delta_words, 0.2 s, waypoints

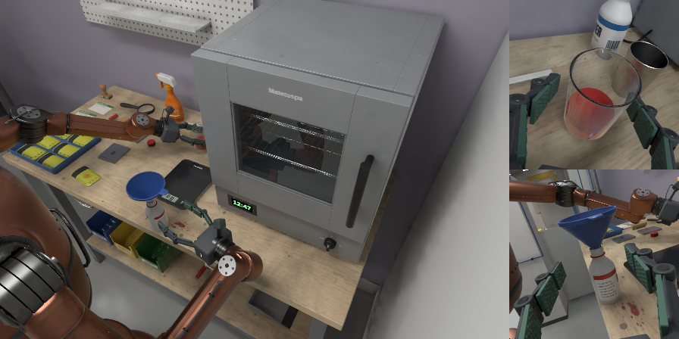R -254 785 617, -78 0 63, 63 0 78, 86. L -246 886 1120, 80 50 34, 39 0 -92, 94. Camera 933, -2 70 72, 100 3 0

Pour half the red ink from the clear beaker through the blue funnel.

R near 1 tipaway 0 L right 2 down 2 away 2 tipaway 1 close 40
